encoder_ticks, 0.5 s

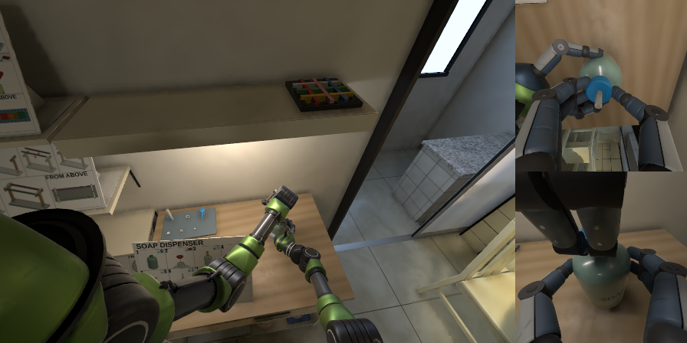R joints -24 21 38 102 -45 -19, 640 127 90, 84 46 -31, 48 -88 1, 69, tips 0 -43 145, 12 43 146, -12 44 146. L joints -13 21 75 -22 -63 -145, 647 129 138, -2 0 -100, 95 31 -2, 26, tips 0 21 144, 12 -22 146, -12 -23 146. Torso joints 761. Base. Camera 111 30 970, 66 26 -71, 36 -93 0
1771,2288,2482,3205,1534,1834,69,0,-43,145,12,43,146,-12,44,146,1902,2288,2898,1800,1333,400,26,0,21,144,12,-22,146,-12,-23,146,761,0,0,2048

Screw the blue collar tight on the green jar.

1772,2291,2474,3210,1531,1832,55,0,-14,139,12,19,143,-12,20,143,1930,2266,2928,1957,1397,140,34,0,25,145,12,-27,146,-12,-27,146,761,0,0,2048
